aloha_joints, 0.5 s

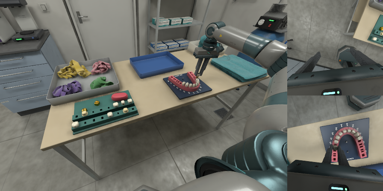R joints 96 77 -90 81 -90 96 -151, 537 -661 91, 0 0 -100, 43 90 0, 20. L joints 116 71 -84 116 113 -113 69, 440 421 264, 0 0 -100, 33 -94 0, 128. Torso joints 627. Base. Head -28 44. Camera 127 -39 516, 64 -33 -69, -46 -89 0
[2.028, 1.244, -1.465, 2.027, 1.966, -1.980, 1.212, 1.00, 1.678, 1.346, -1.570, 1.412, -1.566, 1.674, -2.629, 0.16, 0.627, 0.000, 0.000, 0.000, -0.481, 0.764]

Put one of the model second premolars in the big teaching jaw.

[2.028, 1.244, -1.465, 2.027, 1.966, -1.980, 1.212, 1.00, 1.666, 1.342, -1.573, 1.416, -1.565, 1.660, -2.631, 0.00, 0.627, 0.000, 0.000, 0.000, -0.480, 0.763]
